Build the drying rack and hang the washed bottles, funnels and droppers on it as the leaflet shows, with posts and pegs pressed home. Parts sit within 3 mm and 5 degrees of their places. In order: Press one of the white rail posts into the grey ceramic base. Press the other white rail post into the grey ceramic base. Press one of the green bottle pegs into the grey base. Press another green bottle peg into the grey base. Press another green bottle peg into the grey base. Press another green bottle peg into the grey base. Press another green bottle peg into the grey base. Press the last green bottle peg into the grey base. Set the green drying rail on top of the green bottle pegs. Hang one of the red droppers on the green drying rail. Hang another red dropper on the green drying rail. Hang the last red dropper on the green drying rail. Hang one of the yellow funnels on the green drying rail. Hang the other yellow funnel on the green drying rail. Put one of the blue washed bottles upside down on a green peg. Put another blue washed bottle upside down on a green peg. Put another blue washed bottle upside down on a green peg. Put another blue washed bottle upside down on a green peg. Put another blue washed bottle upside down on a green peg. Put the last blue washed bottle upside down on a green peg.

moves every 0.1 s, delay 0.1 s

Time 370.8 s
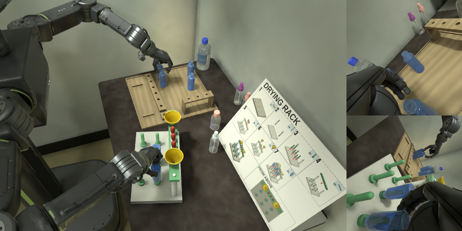C549 R481691362542591502499499600028t512517605i520557606m505558605r491535551l482533546e410638291 L484696490500600500402500481032t512483604i520439606m505438606r492466555l482467550e402644533

Rt502506499
hold
hold
hold
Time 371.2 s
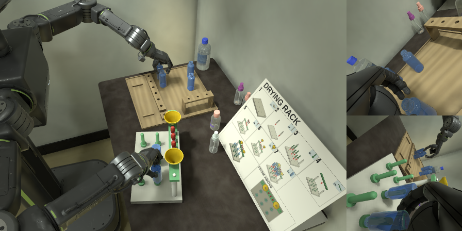C549 R481692363542591502499499600028t512517604i520557606m505558605r491535551l482533546e410638291 L484697490500600500402500481032t512483604i520439606m505438606r492466555l482467550e402644533

Rt501503500i500498500m500499500 Lt500496501i500506500m500506500
Rt499500500i500500501m500500501
Rt500499500i500501500m500501500 Lt500495500i500506500m500506500
Rt500498500i500502500m500502500 Lt500494500i500506500m500506500
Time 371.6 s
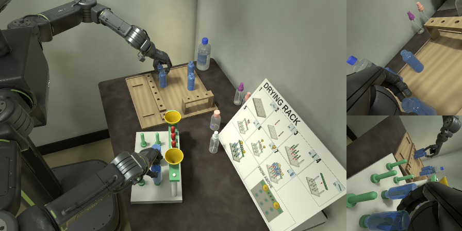C549 R481693363542591502499499600030t512516605i520557607m505558605r491535551l482533546e410638291 L484697490500600500402500481024t512480605i520444606m505444606r492466555l482467550e402644533

Rt501498500i500503499m500503499 Lt500494500i500506500m500506500
R499499500t500497500m500503500 Lt500495500i500506500m500506500
Rt500493500i500511499m500508500r500500502l500500501 Lt500499499i500507499m500501499
Rt500495500i500509500r500499503 Lt500497499i500504499m500502499
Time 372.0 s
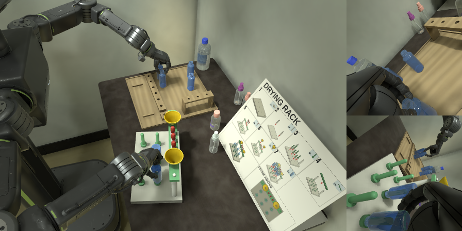C549 R481693363542591502499499600036t512513605i520561606m505562605r491535551l482533546e410638291 L484697490500600500402500481014t512476605i520450606m505449606r492466555l482467550e402644533

Rt501498500l500500502 Lt501491498m500504498l500500499
Rm500502500r500499502 Lt501490498i499501499r500500497l500500498
Rr500500502 Lt501492498
Rl500500501 Lt501492498i499503499l500500498
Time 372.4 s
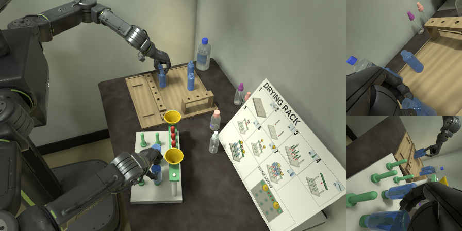C549 R481693363542591502499499600046t513510605i520569606m505568605r491534554l482533548e410638291 L484697490500600500402500481013t512475605i520451606m505449606r492466554l482467549e402644533

Rl500500501 Li499504499r500500498l500500498
hold
Lm500504498r500499498l500499498
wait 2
R499496500 L500496500t501492498r500500499
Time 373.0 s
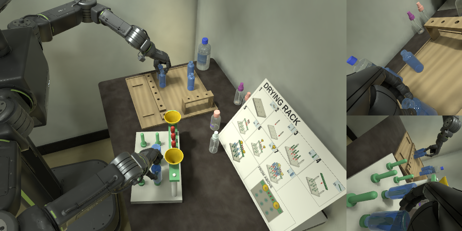C549 R481693363542591502499499600046t513510605i520569606m505568605r491534555l482533549e410638291 L484697490500600500402500481013t513475605i520451606m505450605r492465550l482466545e402644533

R499492500 L500491500
R499489500 L500483500
R498487500 L499476501
R497484500 L499468501
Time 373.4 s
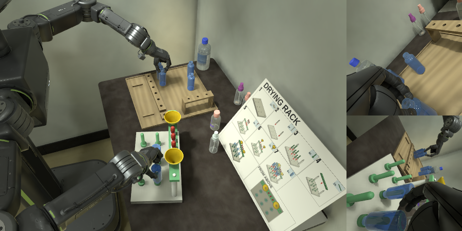C549 R481690362542591502499499600046t513510605i520569606m505568605r491534555l482533549e410638291 L484694490500600500402500481013t513475605i520450606m505450605r492465550l482466545e402644533

R495480501 L500462501
R494475502 L499459501e501481501
R494473504500501501500 L499458501
R495476510503504504500 L498462500497500500500
